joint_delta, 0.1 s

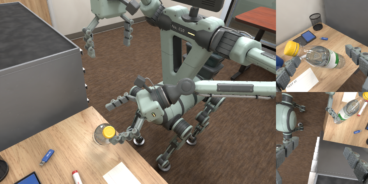R joints 136 2 -118 60 -39 95 140, 559 38 303, 0 0 -100, 100 -2 0, 116. L joints 112 62 -114 115 -120 28 -136, 659 161 147, 74 -45 -50, -51 -86 0, 116. Torso joints 228. Camera 861 463 581, -55 -53 -65, -74 67 7

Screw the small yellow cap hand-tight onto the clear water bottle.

R500500500501500499500500 L538545496538555521450500
